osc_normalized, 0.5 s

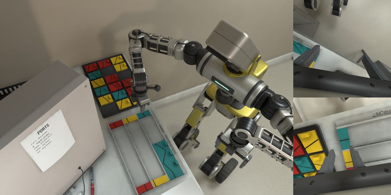R 350 -273 71, 1 1 -100, 32 95 1, 38. L 309 209 197, 0 0 -100, 0 100 0, 110. Base. Camera 872 309 1176, -42 -44 -80, -72 69 1

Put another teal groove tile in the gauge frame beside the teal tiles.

[-0.113, -0.721, -0.005, 0.000, 0.000, 0.000, 0.31, 0.000, 0.000, 0.000, 0.000, 0.000, 0.000, -1.00, 0.000, 0.000, 0.000]
